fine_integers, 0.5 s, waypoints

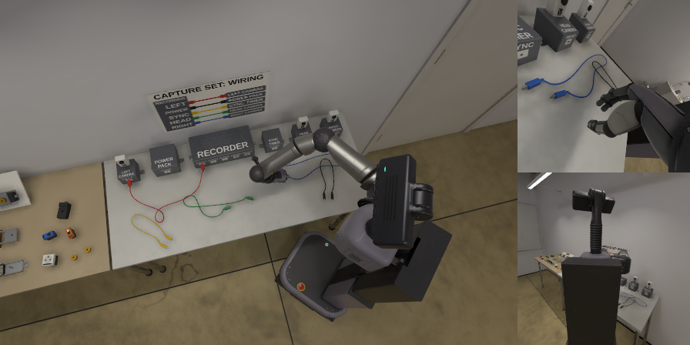R 449 -116 111, 5 -8 -100, -70 -71 3, 27, tips 13 20 105, 20 59 105, 6 59 105, -8 34 55. Base. Camera 232 390 1514, 20 -32 -93, -82 -57 1
44920,-11629,11136,28500,-11671,1170,2672,1276,1955,10468,2027,5899,10529,562,5876,10480,-821,3374,5529,0,0,0

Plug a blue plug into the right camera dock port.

44989,-11532,11137,28382,-11661,1110,2700,1261,1957,10468,2024,5906,10527,636,5892,10477,-823,3373,5539,-1908,-1772,-1
